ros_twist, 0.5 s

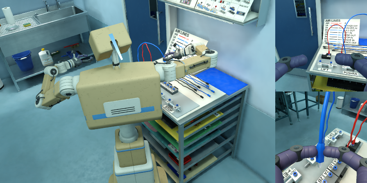R 483 -331 281, 40 86 -33, 91 -42 0, 6, tips 0 -13 129, 0 10 130. L 480 198 378, 64 -76 -9, -77 -64 0, 40, tips 0 29 130, 0 -28 130. Base. Camera -1130 -58 1157, 81 -3 -58, -11 -99 -10

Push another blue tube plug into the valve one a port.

right_twist: {linear: {x: 0.001, y: 0.000, z: -0.001}, angular: {x: 0.01, y: 0.00, z: 0.00}}
right_gripper: {position: 0.000}
right_thumb: {thumb_x: 0.000, thumb_y: 0.000, thumb_z: 0.000}
right_index: {index_x: 0.000, index_y: 0.000, index_z: 0.000}
left_twist: {linear: {x: 0.001, y: 0.001, z: -0.001}, angular: {x: 0.00, y: 0.00, z: 0.00}}
left_gripper: {position: 0.040}
left_thumb: {thumb_x: 0.000, thumb_y: 0.000, thumb_z: 0.000}
left_index: {index_x: 0.000, index_y: 0.000, index_z: 0.000}
cmd_vel: {linear: {x: 0.076, y: 0.043}, angular: {z: -0.014}}
